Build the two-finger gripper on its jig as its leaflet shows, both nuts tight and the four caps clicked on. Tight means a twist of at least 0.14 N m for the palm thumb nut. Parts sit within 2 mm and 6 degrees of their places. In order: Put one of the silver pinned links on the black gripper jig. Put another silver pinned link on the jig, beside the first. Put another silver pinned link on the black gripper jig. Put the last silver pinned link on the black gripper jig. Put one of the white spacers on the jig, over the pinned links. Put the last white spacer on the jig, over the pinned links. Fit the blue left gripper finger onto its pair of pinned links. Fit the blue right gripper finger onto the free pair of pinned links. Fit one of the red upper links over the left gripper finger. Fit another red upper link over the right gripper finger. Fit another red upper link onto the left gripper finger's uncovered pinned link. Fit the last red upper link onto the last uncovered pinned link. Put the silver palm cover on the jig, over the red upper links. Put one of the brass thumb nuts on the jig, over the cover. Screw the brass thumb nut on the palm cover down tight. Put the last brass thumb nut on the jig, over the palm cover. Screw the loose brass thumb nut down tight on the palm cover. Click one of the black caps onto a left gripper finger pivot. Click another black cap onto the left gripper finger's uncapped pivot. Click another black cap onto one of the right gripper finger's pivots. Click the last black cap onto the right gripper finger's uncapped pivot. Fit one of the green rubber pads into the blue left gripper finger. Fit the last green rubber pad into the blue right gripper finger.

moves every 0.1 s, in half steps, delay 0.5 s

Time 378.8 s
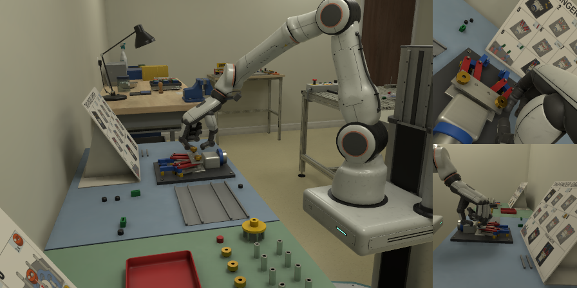C516 R482598573499600503403500475000t524552654i525585659m509562605r486557594l470555585e587487528

R455496470t500502502
R495498470t500504501l500500501
R531498485t501504498i501495497m500501500r499500499l500500499
R550502501t503510494i502488493m500500496r500500496l500500496
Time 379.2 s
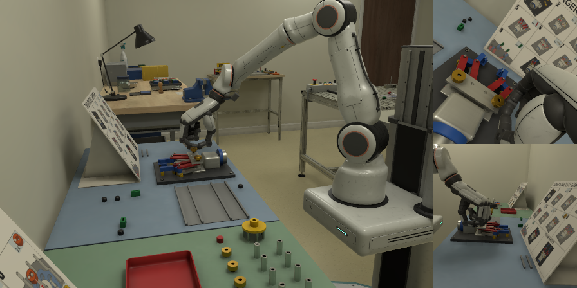C516 R474599573500600502403501474000t525557652i527573653m509561599r486557588l470556579e580489531

R561502511t506515491i504482489m500500495r500500496l501500496
R562502512t507515492i504482490m500500495r500500496l501501496
R560502509m500500495r500500496l501501496
R562502503t505509494i503487493m500500496r500500496
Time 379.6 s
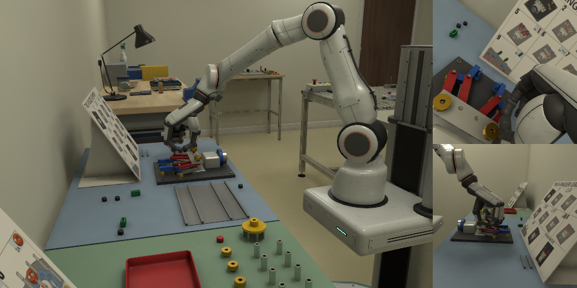C516 R466598568501600503403501474000t523557655i526576657m509561605r486557594l470555585e578490531

R534500509t504508496i502490495m500500496r500501496l500501497
R504500514t504509495i502489494m500500496r500501497l500501497
R465500505t505513494i503487493m500501497r499501497
R437500490t505512494i503488493m500501497r499501498l500501498
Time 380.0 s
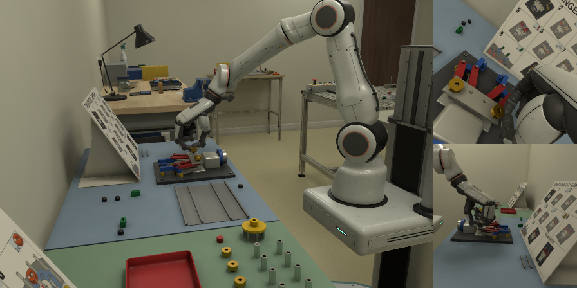C516 R476598572499600503403500474000t522562653i527574656m509562600r486557590l470556581e584488529

R421500479t505512494r499502498
R422498474t505511495i503489493
R456496469i503488493
R496496467
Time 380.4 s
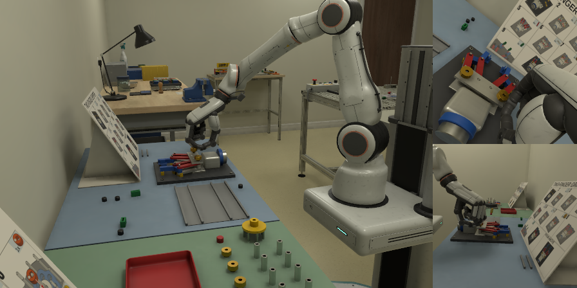C516 R482599575499600502403500474000t521560654i527573657m509562594r486558584l470557576e585488530

R531494485t503509495i496491494
R550498501t503502499i492500499m500500502r500500501l501500501
R560500512t504498501i493502500m500499506r500499504l501499504
R562502515t507505498i499494497m500499506r500499505
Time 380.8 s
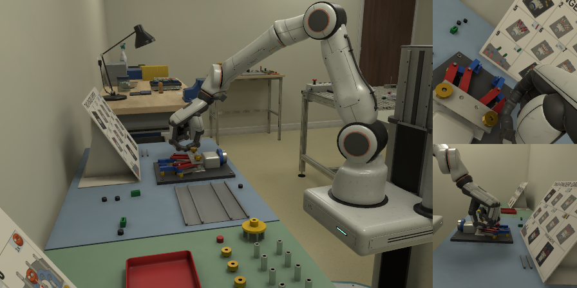C516 R467599571501600502403501474000t522560654i528573657m509563592r486559582l469558575e577490532

R562502512t508516492i504480488m500500501r500500501l501499501
R561504506i505476486m500501496r500501497l500501497
R537504510t502508496i503486492m500500496
R506502513t502505497i502490494m500500498
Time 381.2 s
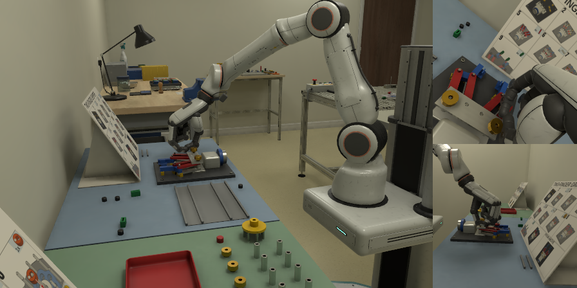C516 R472598569499600503403500474000t518561653i527574657m509563593r486559583l469558575e583488529

R467502504t503508495i503487492l501500500
R434500490t503512494i503485491
R419498481t503514493i503482489m500501499r500501499l501500499
R421496477t502515492m500501498r500501498
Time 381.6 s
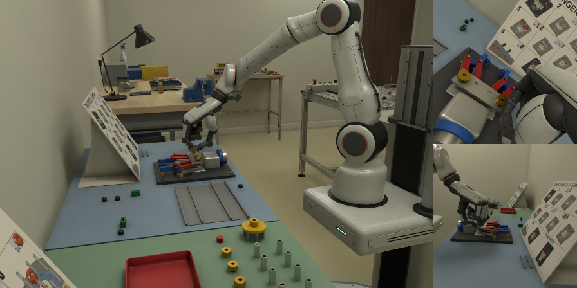C516 R482598573499600502403499475000t523562653i526576658m509562595r486559585l470557577e587487528

R455496470t503513493i503484490m500501498l500501498
R497498466
R533498484
R553500504t503511494i500486491
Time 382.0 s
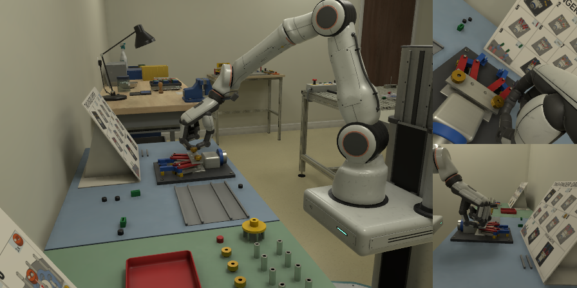C516 R476599573500600502403500474000t524561653i528575658m509562593r486559583l470558575e582489531

R564504511t504508496i499489493m500500501l501499501
R565504513t504507496m500499502r500500501
R569504511t506512492i498481490m500500501
R569504508t504503497i501490496m500500499r499500500
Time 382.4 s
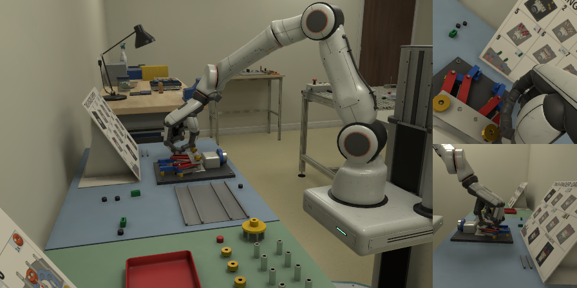C516 R466598568500600503404501474000t522561653i529575658m509564591r486560581l469559573e579489530

R538500511m500500501r499500500l500500501
R506502513t504502499i501496498m500499503r500499502l500499502
R464502504t505510495i502490494
R433500488t506513494i503487492m500500501r500500501l501500501
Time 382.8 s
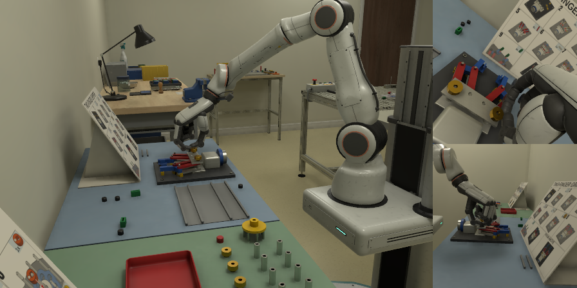C516 R475598571499600503403500475000t521564654i527576657m509563592r486560582l470558574e584488529

R418498479m500501499r500501499l501501499
R421498479t506512494i503488492m500501498
R451498486t506511495i503489494
Ri502489493
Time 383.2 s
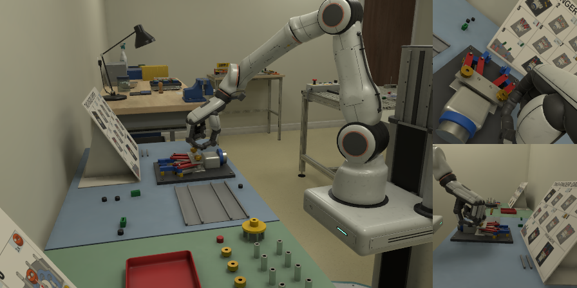C516 R482599575499600502403500474000t520560654i527574657m509562594r486559583l469558576e585488530

R502496499
Rt504509496i498491495
Rt505511494i502489493m500500501
hold
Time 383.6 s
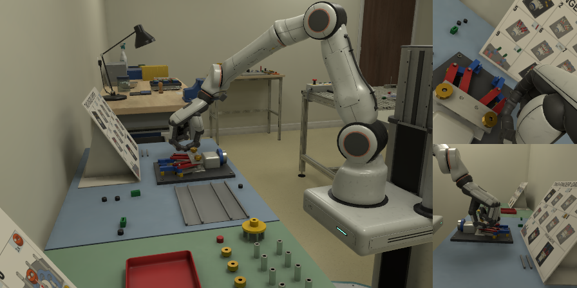C516 R467599571501600502403501474000t520560654i527573657m509563593r486560583l470558575e577491532

Rt505511495i502489493
Rt506512494i502487492m500500499
R503498493r500500499
R508498479l500500499
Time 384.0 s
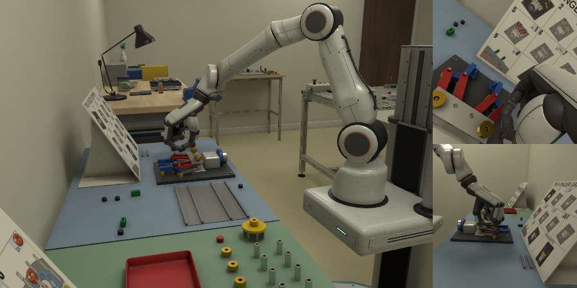C516 R465599570500600502403500474000t520560654i527574657m510563593r486560583l470558575e576491532

R517498475
R535496492
R551498510
R562500515i503488493
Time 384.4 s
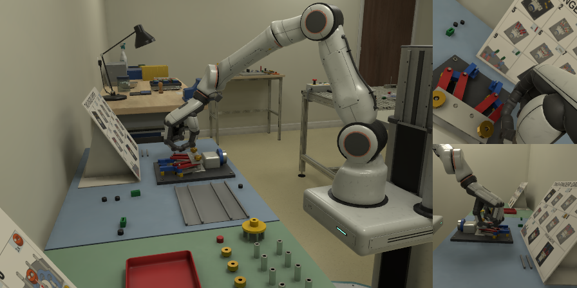C516 R465599570500600502403500474000t520560654i527573657m510563593r486560583l470558575e577491532

R564502514t507511495
R565504506t506514491i502480488m500500499r499501499
R565506494t501502498i493490495m499500500r499500500l501500501
R541506493m500500502r500500502
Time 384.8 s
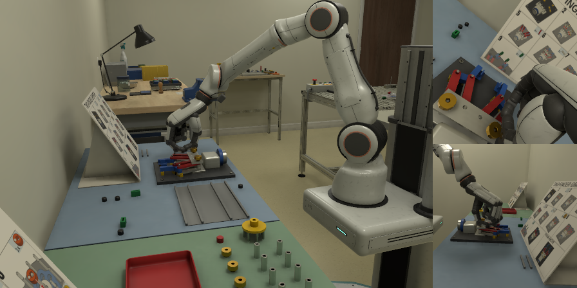C516 R468598568499600503403500474000t519561653i527573656m510563592r486560582l469558574e580489530

R499508506i499492496m500499503r500499503l501499502
R453508501t506510495i502488493r500500502
R428502487m500500501r499500500
R417498477m500501499r500500499l500501499
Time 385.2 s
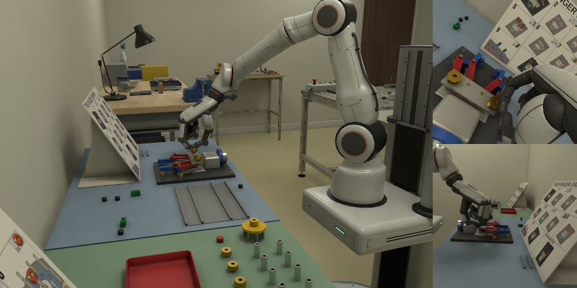C516 R479598575499600503403499477000t523564653i534575657m510563592r486560582l469558574e586487529

R429496474
R467498467
R507498470i502489493l501500500
R536496489
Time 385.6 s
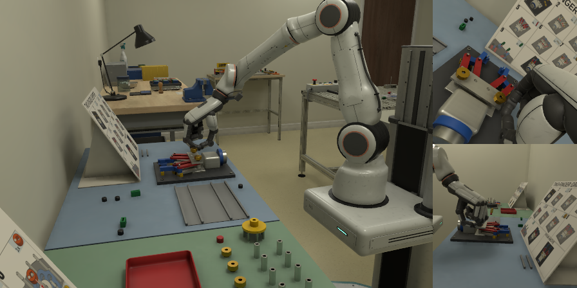C516 R477599573500600502403500474000t520561653i526574657m509562594r486559584l470557576e582489531

R552496507t506509496
R562500515i502490494
R562500515t507508496m500500501
R564502511t508514491i504480488m500500499r500501499l500500499
